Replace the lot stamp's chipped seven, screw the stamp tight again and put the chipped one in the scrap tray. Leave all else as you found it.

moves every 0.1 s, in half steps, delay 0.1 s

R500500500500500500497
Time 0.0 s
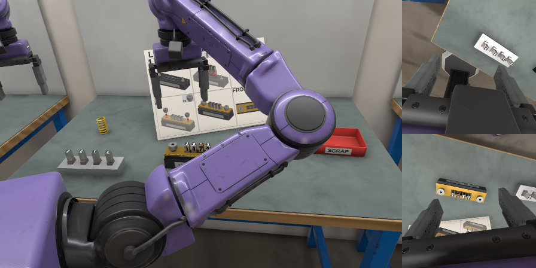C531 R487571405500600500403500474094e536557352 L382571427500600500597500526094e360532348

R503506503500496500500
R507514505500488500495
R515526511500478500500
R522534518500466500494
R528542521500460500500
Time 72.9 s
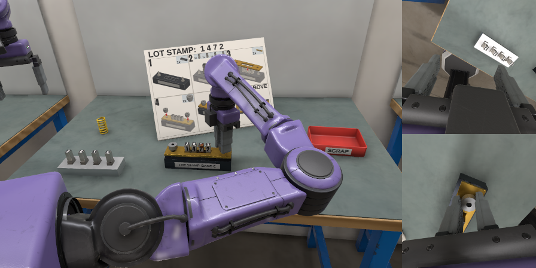C531 R510615423499600500545501411024e541582347 L383571427500600500597500526094e360532348

R500500500500458500497
R500500500500460500497
R500500500500460500497
R500500500502460499497
R500500500502466499497
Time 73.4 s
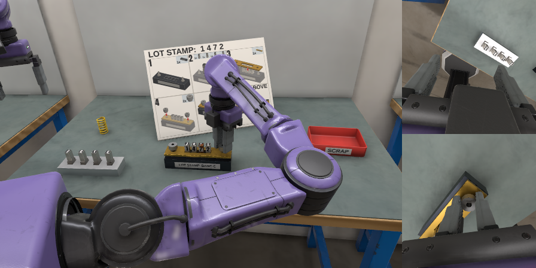C531 R510615423499600500569501427024e541582347 L382571427500600500597500526094e360532348

R500500500500478500497
R500500500500490500497
R500500500500498500497
R500500500500500500497
R500500500500500500497
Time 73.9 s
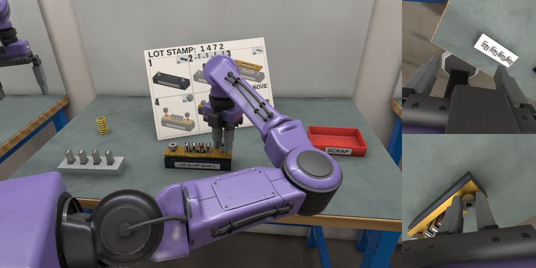C531 R510615423499600500579501439024e541582347 L382571427500600500597500526094e360532348

R500500500500494500497
R500500500500468500497
R500498500500440500497
R500498500500420500497
R500498500502410499497
R500498500502408499497
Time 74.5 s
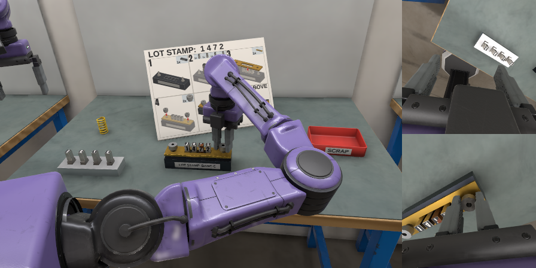C531 R510615423499600500592501461024e541582347 L383571427500600500597500526094e360532348

R500498500502406499497
R500498500500408500500
R500498500500408500497
R500498500500408500497
R500498500503406500497
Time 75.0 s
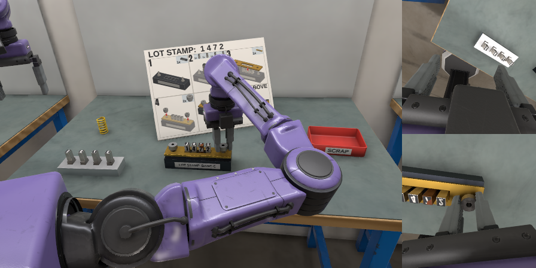C531 R510615423499600500598501518024e541582347 L383571427500600500597500526094e360532348

R500498500503406500497
R500498500502412499500
R499500498500438500500
hold
hold
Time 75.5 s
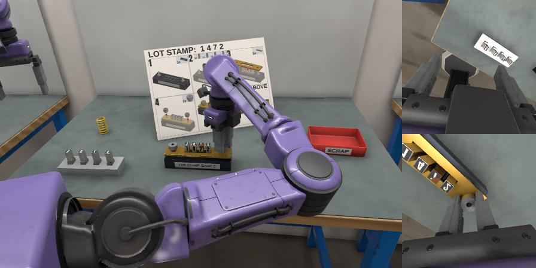C531 R510615423499600501565500576024e541582347 L383571427500600500597500526094e360532348

R499500498500498500497
R499500498500500500497
R500500500500500500497
R500498500
R499498498500500500497
R499498498500500500497
R499496498500500500497
R499496498500500500497
R499498498500500500497
R499498498500500500497
R499498498500500500497
R499498498500500500497
R499498498500500500497
R499498498500500500497
R499498498500500500497
R499498498500500500497
hold
hold
R499498498500500500497
R499498498500500500497
R499500498500500500497
R500500500500500500497
R500500500500500500497
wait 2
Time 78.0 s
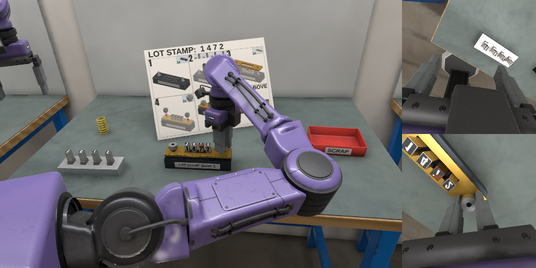C531 R510615423499600500561500579024e541582347 L383571427500600500597500526094e360532348

R500500500500500500515
R500500500500500500514
hold
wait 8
R500500500500506500500
R500500500500528500500
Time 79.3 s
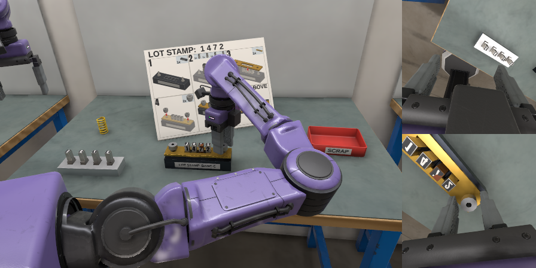C531 R510615423499600500562500579038e541582347 L383571427500600500597500526094e360532348

R499500498500554500500
R499498498500572500500
R499498498500580500500
R500498500500582500500
R500500500498582501500
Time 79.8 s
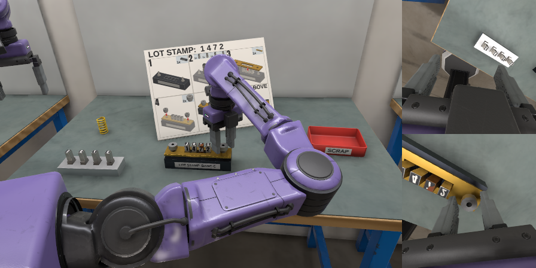C531 R510615423499600501587500549038e541582347 L383571427500600500597500526094e360532348

R500500500498582501500
R500500500498582501500
R500500500500582500500
R500500500500582500500
R500500500500582500500
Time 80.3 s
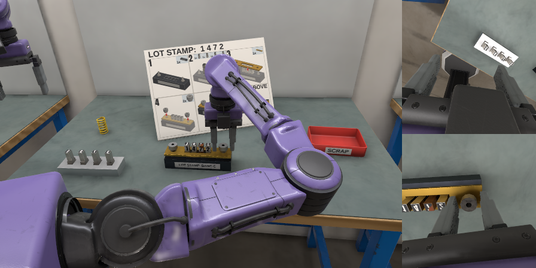C531 R510615423499600501600501493038e541582347 L383571427500600500597500526094e360532348

R500500500500582500500
R500500500498584501500
R497498500498584501500
R497498500498584501500
R499498498499582498500
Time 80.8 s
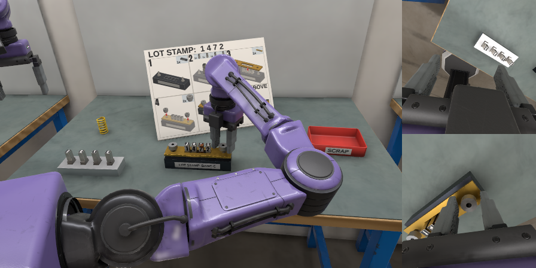C531 R510615423499600501579501439038e541582347 L383571427500600500597500526094e360532348

R500500500499582498500
R500500500499582498500
R500500500500582500500
R500500500500582500500
R499500498498582501500
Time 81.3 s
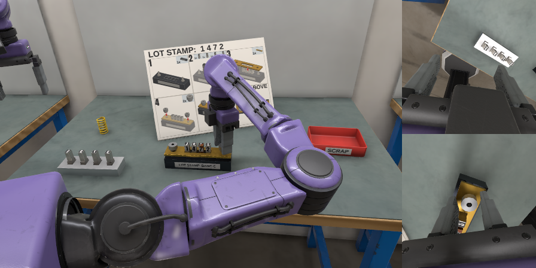C531 R510615423500600500533501406038e541582347 L383571427500600500597500526094e360532348

R499500498498582501500
R500500500498582501500
R500500500500582500500
R500498500500584500500
R499498498500584500500
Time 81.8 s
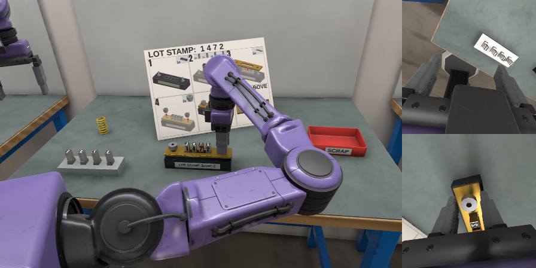C531 R510616423499600500476500403038e541582347 L383571427500600500597500526094e360532348

R499498498500578500500
R500500500500554500500
hold
hold
hold
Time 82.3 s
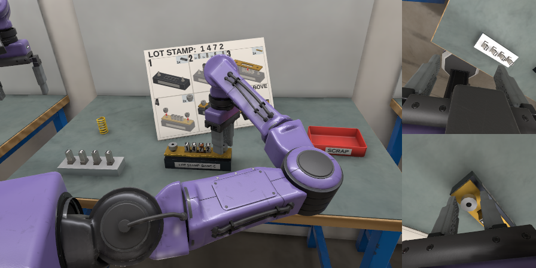C531 R510615423499600501439500421038e541582347 L383571427500600500597500526094e360532348

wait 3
R500500500500500500497
R500500500500500500497
R500500500500500500497
hold
R499500498500500500497
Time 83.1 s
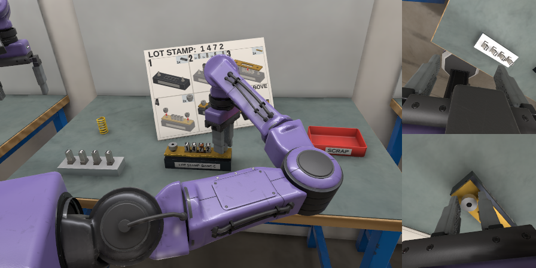C531 R511615423499600501439500421032e541582347 L383571427500600500597500526094e360532348

hold
R499500498500500500497
hold
R500498500500500500497
hold
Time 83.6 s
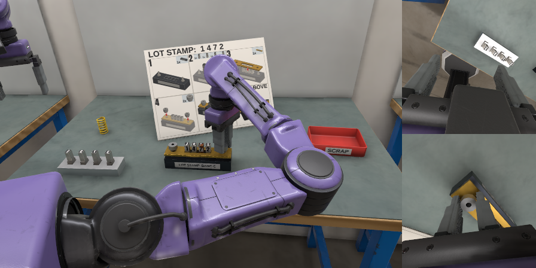C531 R510615423499600501439500421026e541582347 L383571427500600500597500526094e360532348

R500500500500500500497
hold
R500500500500500500497
R500500500500500500497
R500500500500500500497
R500500500500500500497
R500500500500500500497
R500500500500500500497
R500500500500500500497
R500500500500500500497
R500500500500500500497
R500500500500500500497
R500500500500500500497
R500500500500500500497
R500500500500500500497
R500500500500500500497
R500500500500500500497
R500500500500500500497
R500500500500500500497
R500500500500500500497
R500500500500500500497
R500500500500500500497
R500500500500500500497
R500500500500500500497
R500500500500480500497
R500498500500446500497
R500498500500418500497
R500498500500400500497
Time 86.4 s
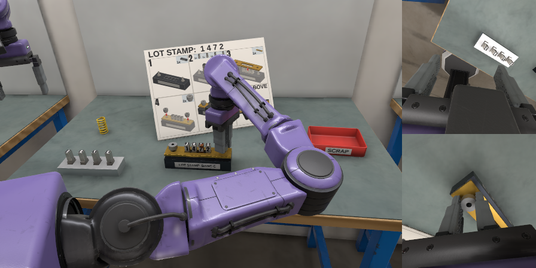C531 R510615423499600501446500416024e541582347 L382571427500600500597500526094e360532348

R502498499500396500500
R502498499502394499500
R500498500502394499500
R499498498502394499500
R499498498502394499500
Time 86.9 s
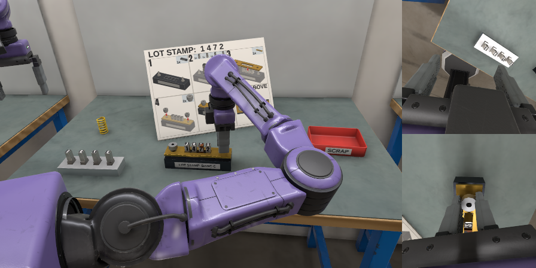C531 R510615423499600500515500401024e541582347 L382571427500600500597500526094e360532348

R500498500502392499500
R500498500502392499500
R500498500503394500500
R500498500503394500500
R500498500500394500500
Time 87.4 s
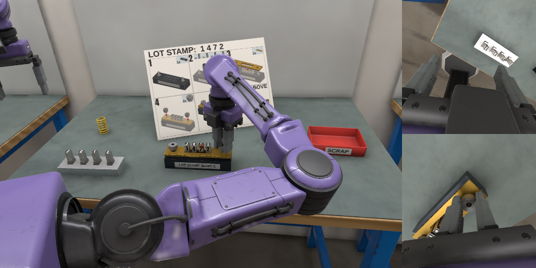C531 R510615423499600500578501438024e541582347 L383571427500600500597500526094e360532348

R500498500500394500500
R500498500500394500500
R500498500503392500500
R500498500502392499500
R500498500502392499500
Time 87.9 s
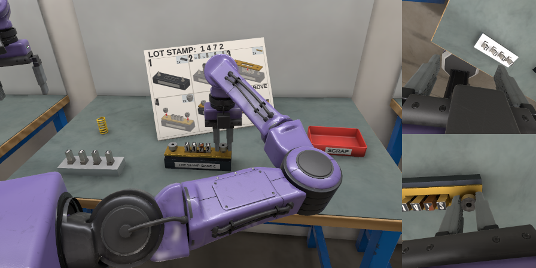C531 R510615423499600500600501507024e541582347 L383571427500600500597500526094e360532348

R500498500502394499500
R500498500500394500500
R500500500500414500500
R500500500500446500500
hold
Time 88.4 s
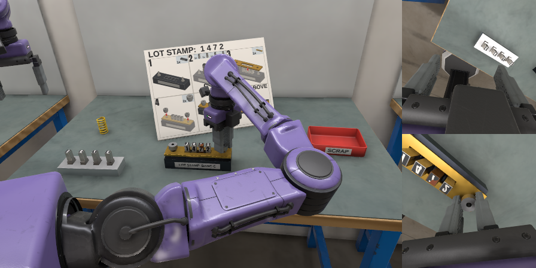C531 R510615423499600500569500572024e541582347 L383571427500600500597500526094e360532348

hold
hold
hold
hold
hold
R500498500
hold
hold
R500496500
hold
R500500500
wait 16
R500500500500500500515
